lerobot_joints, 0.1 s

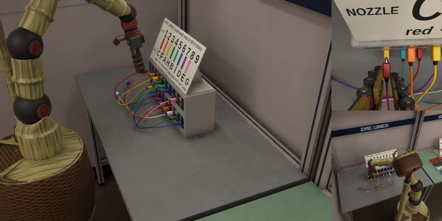R joints -34 8 26 90 -7 49 39, 540 317 1018, 16 0 -99, -1 -100 0, 13. Torso joints 170. Base. Camera 83 -1185 1737, 31 80 -52, 93 -38 -3
{"j1.pos": -34.3, "j2.pos": 7.5, "j3.pos": 26.0, "j4.pos": 89.6, "j5.pos": -7.1, "j6.pos": 49.2, "j7.pos": 39.2, "grip.pos": 10, "t1.pos": 169.9, "forward.pos": 0.0, "left.pos": 0.0, "turn_left.pos": 0.0}

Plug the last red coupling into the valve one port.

{"j1.pos": -34.2, "j2.pos": 7.6, "j3.pos": 26.3, "j4.pos": 89.7, "j5.pos": -7.4, "j6.pos": 48.3, "j7.pos": 39.6, "grip.pos": 0, "t1.pos": 169.9, "forward.pos": 0.3, "left.pos": 0.0, "turn_left.pos": 0.0}
